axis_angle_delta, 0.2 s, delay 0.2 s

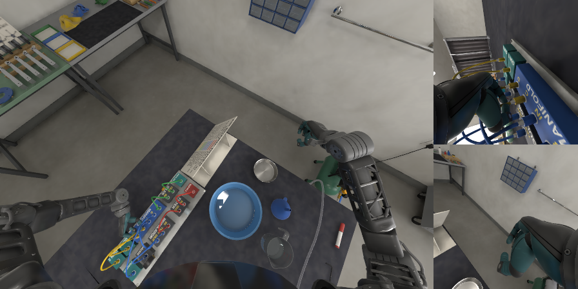R 469 -347 381, 4 16 -99, 97 -24 0, 12, tips 17 28 107, 17 66 107, 7 44 74, -10 41 66. L 66 388 92, -39 -75 -53, 89 -46 0, 0, tips 18 -36 106, 19 -52 108, 6 -43 67, -10 -41 59. Base. Head 0 69. Camera 216 0 947, 36 0 -93, 0 -100 0

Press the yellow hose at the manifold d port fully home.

right position: 0.0 0.0 0.0; gripper: 1.2; thumb: 0.0 0.0 0.0; index: 0.0 0.0 0.0; middle: 0.0 0.0 0.0; ring: 0.0 0.0 -0.1
left position: 0.2 0.1 -0.7; rotation: -0.46 -0.72 0.51 0.2; thumb: 0.2 -1.7 -1.1; index: 0.4 1.6 -1.3; middle: 0.0 -0.1 -0.3; ring: 0.0 -0.1 -0.3
base: 0.0 0.0 0.0
